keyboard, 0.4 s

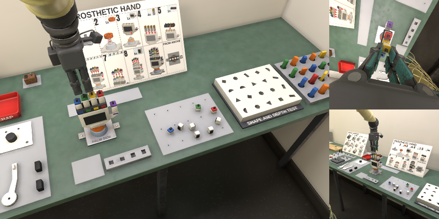R -220 517 495, 0 100 0, 36 0 -93, 18. Base. Camera 751, 2 78 62, 100 -2 0

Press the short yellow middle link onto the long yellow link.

> d1 f5 x8
